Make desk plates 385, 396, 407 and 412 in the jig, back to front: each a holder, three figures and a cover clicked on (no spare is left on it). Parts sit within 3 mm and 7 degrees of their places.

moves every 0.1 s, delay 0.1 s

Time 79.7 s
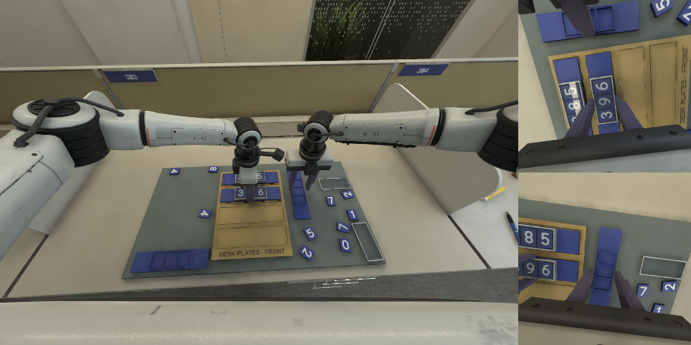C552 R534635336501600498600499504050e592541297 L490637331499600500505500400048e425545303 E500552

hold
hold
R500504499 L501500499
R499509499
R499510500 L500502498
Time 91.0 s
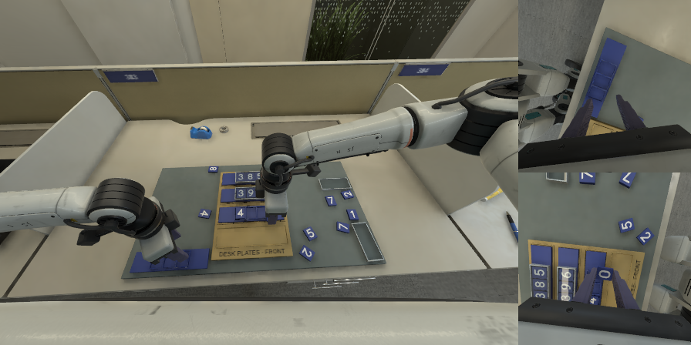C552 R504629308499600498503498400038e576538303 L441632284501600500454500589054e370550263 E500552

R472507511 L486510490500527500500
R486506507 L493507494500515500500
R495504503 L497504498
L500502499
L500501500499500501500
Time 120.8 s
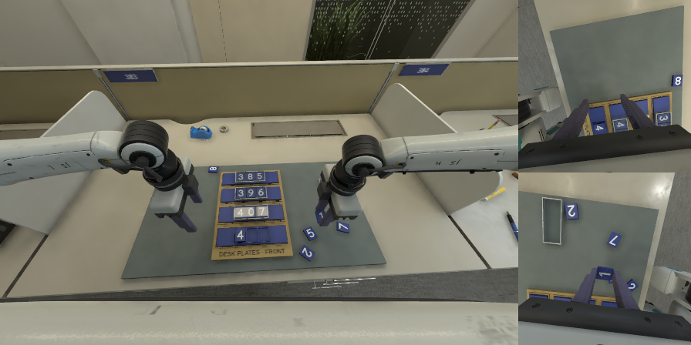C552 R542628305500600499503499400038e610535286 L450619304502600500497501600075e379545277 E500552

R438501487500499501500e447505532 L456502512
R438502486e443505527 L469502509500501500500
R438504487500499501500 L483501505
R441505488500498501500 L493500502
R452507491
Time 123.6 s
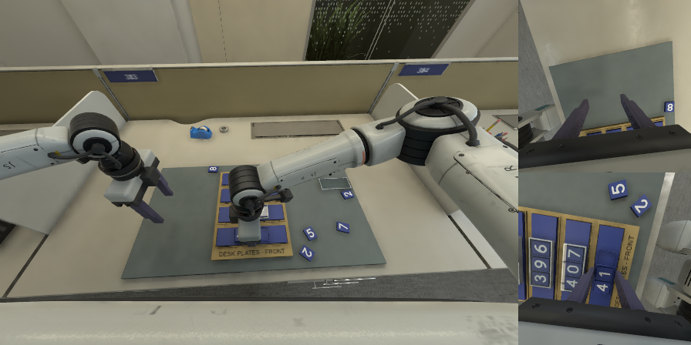C552 R492636295499600499507499400050e563545304 L429619310501600499500501600075e369543263 E500552

R507487503500497500495
R519487508500489500500
R532491514500482500500
R544494520500475500505
R551496523500470500500
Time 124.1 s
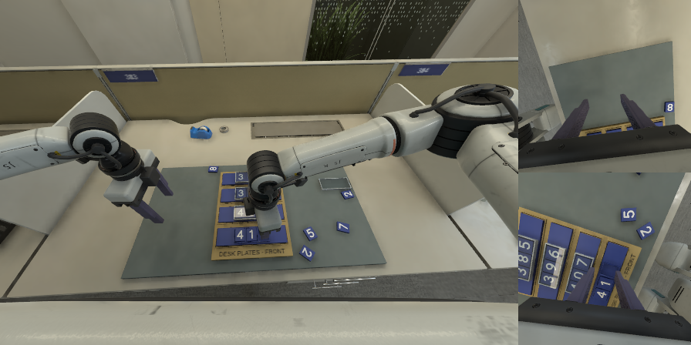C552 R503630300498600499528500404044e572540304 L429619310502600499500501600075e369543263 E500552

R554498525500469500500e548488484
R555499525500469499500e543489481
R555499526500468499500e540490479
R555499526500468499500
R554500524500468499500 L500499501
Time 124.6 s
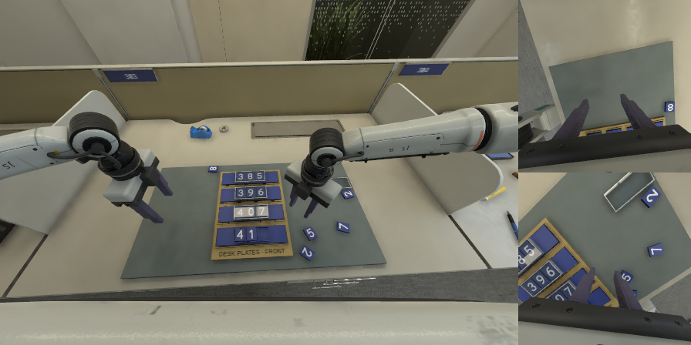C552 R533629314499600499577500436045e598534294 L429619310502600499500501600075e369543263 E500552

R554503521500468499500
R554502523500468499500
R554502524500468499500
R555504523500468499500
R553508520500470499500e512502487
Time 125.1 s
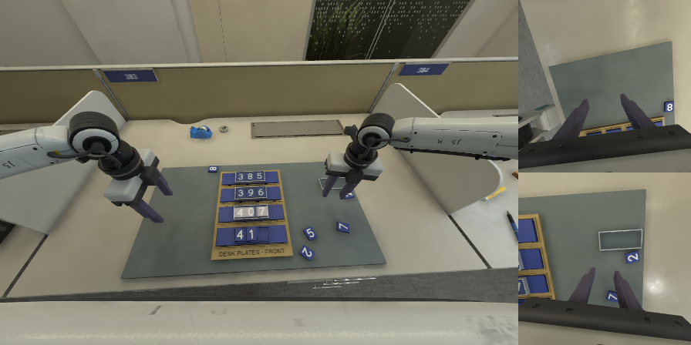C552 R563630327500600498600500492045e614534281 L429619310502600500500501600075e369543263 E500552

R542512516500476499500e507502492
R529514511501483500500
R515510506501490499500
R505505503
hold
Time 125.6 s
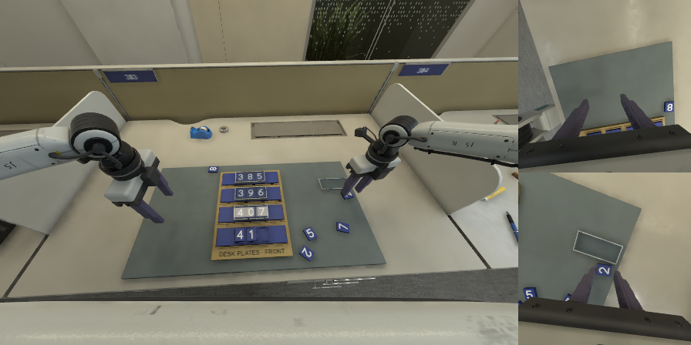C552 R580636333501600499597499525045e618537277 L429620310501600499500501600075e369543263 E500552

R499501500500500500500
hold
R500500500
R500500500
R499504499
R498508499
R498509499
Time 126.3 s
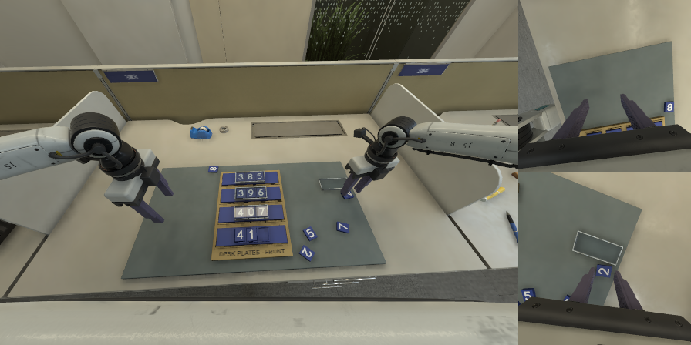C552 R580637333501600499597499525045e618537277 L429620310501600499500501600075e369543263 E500552

R499508500
R500506501
R500503501500499500489
R500501500
R500501500500500500500
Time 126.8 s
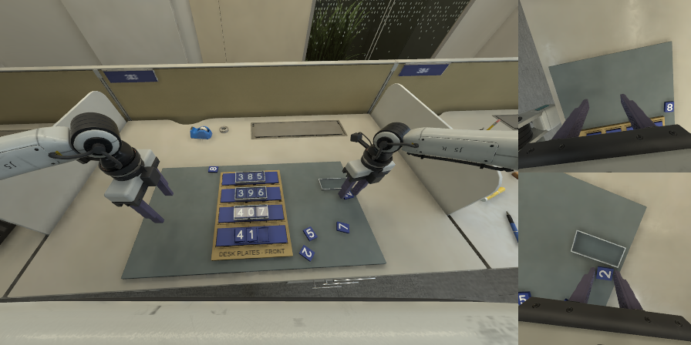C552 R579641333501600499597499526045e617539278 L429620310501600499500501600075e369543263 E500552

hold
R500500500
hold
R500499500500500500496
R500497500
R500492500
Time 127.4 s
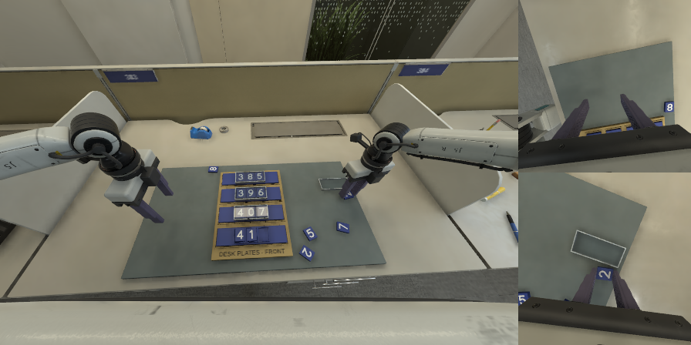C552 R579641333501600499597499526038e617539278 L429620310501600499500501600075e369543263 E500552

R497483499500502500500
R492475497500505500500
R479475490500512500500
R465480483500521500500
R454489476499529500500e490492511
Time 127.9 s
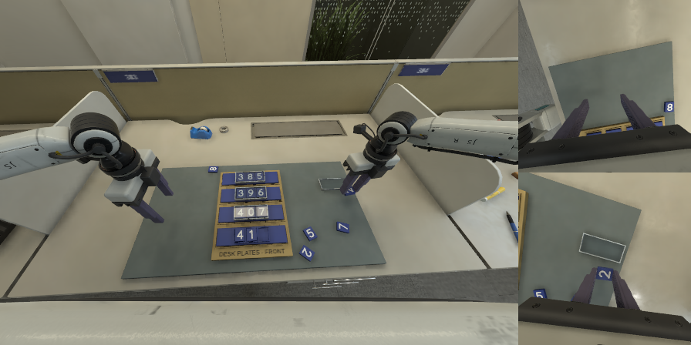C552 R577632332501600499598499520038e618535277 L429620310501600499500501600075e369543263 E500552

R447497471499534501500e484494517
R444501471500537501500
R444501472500538501500
R444500473499538501500
R443500474499537501500
